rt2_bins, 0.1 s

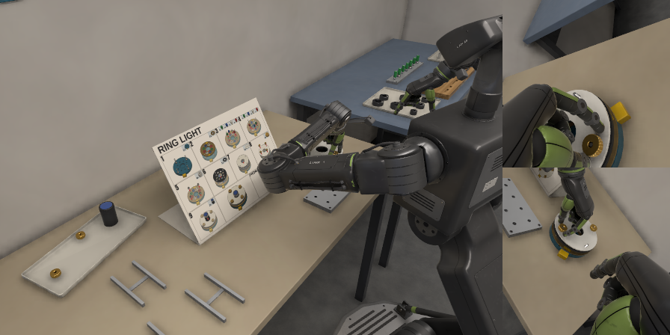R 329 -231 1040, 0 2 -100, 71 71 1, 72, tips 15 -12 123, 15 105 124, 7 44 75, -10 40 67, -21 39 59. L 451 -5 907, 1 0 -100, -75 66 -1, 4, tips -2 -33 125, 32 -60 126, 7 -45 73, -10 -40 65, -21 -40 59. Base. Camera -372 857 1614, 71 -44 -55, -54 -84 -2

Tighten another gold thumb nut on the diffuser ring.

0 128 128 128 128 128 128 65 128 128 128 128 128 128 128 128 128 128 128 128 128 128 128 128 128 128 128 128 128 216 133 130 128 123 126 128 128 128 128 128 128 128 128 128 128 128 128 128
